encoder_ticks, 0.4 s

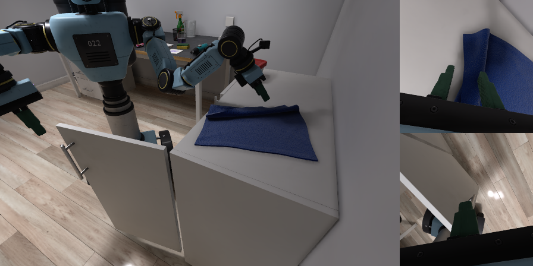R joints 91 32 -81 86 94 -89 29, 517 -126 855, 6 19 -98, 43 -89 -15, 0. L joints 60 4 31 79 -53 -98 31, 528 547 865, 13 58 -80, 99 -16 5, 41. Torso joints 98. Camera 1031 169 1155, -76 23 -61, 29 96 -1
3087,2415,1129,3028,3118,1038,2377,0,2728,2090,2397,2948,1443,928,2396,41,98

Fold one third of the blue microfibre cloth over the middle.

3087,2415,1129,3028,3118,1038,2377,0,2812,2199,2435,2734,1432,989,2514,41,98
